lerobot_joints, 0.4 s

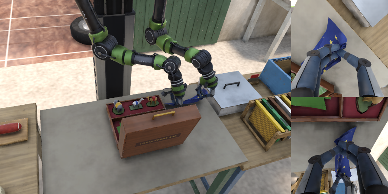R joints -51 18 80 -17 -68 -128, 432 217 79, -14 19 -97, -99 -11 12, 0, tips 0 -3 142, 12 6 145, -12 6 146. L joints 19 -9 112 -16 -67 -162, 429 381 81, -6 5 -100, 79 61 -1, 0, tips 0 3 141, 12 -8 145, -12 -8 145. Torso joints 716. Base. Camera 1184 -293 985, -65 28 -71, 32 94 9
{"right_j1.pos": -51.1, "right_j2.pos": 18.1, "right_j3.pos": 80.2, "right_j4.pos": -17.3, "right_j5.pos": -67.8, "right_j6.pos": -128.2, "right_grip.pos": 0, "right_thumb_x.pos": 0.0, "right_thumb_y.pos": -3.2, "right_thumb_z.pos": 142.0, "right_index_x.pos": 11.5, "right_index_y.pos": 5.7, "right_index_z.pos": 145.2, "right_middle_x.pos": -11.5, "right_middle_y.pos": 6.2, "right_middle_z.pos": 145.6, "left_j1.pos": 19.0, "left_j2.pos": -8.9, "left_j3.pos": 112.5, "left_j4.pos": -16.0, "left_j5.pos": -67.3, "left_j6.pos": -161.8, "left_grip.pos": 0, "left_thumb_x.pos": 0.0, "left_thumb_y.pos": 3.3, "left_thumb_z.pos": 141.2, "left_index_x.pos": 11.5, "left_index_y.pos": -8.2, "left_index_z.pos": 144.7, "left_middle_x.pos": -11.5, "left_middle_y.pos": -8.1, "left_middle_z.pos": 144.7, "t1.pos": 716.3, "forward.pos": 0.0, "left.pos": 0.0, "turn_left.pos": 0.0}

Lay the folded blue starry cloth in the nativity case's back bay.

{"right_j1.pos": -51.9, "right_j2.pos": 18.0, "right_j3.pos": 84.8, "right_j4.pos": -17.9, "right_j5.pos": -72.0, "right_j6.pos": -128.8, "right_grip.pos": 0, "right_thumb_x.pos": 0.0, "right_thumb_y.pos": 0.7, "right_thumb_z.pos": 141.1, "right_index_x.pos": 11.5, "right_index_y.pos": 0.8, "right_index_z.pos": 143.1, "right_middle_x.pos": -11.5, "right_middle_y.pos": 0.3, "right_middle_z.pos": 143.5, "left_j1.pos": 18.2, "left_j2.pos": -9.0, "left_j3.pos": 117.1, "left_j4.pos": -17.2, "left_j5.pos": -71.7, "left_j6.pos": -162.3, "left_grip.pos": 0, "left_thumb_x.pos": 0.0, "left_thumb_y.pos": -9.5, "left_thumb_z.pos": 134.2, "left_index_x.pos": 11.5, "left_index_y.pos": 4.0, "left_index_z.pos": 139.1, "left_middle_x.pos": -11.5, "left_middle_y.pos": 5.2, "left_middle_z.pos": 138.5, "t1.pos": 716.3, "forward.pos": 0.1, "left.pos": 0.0, "turn_left.pos": 0.0}
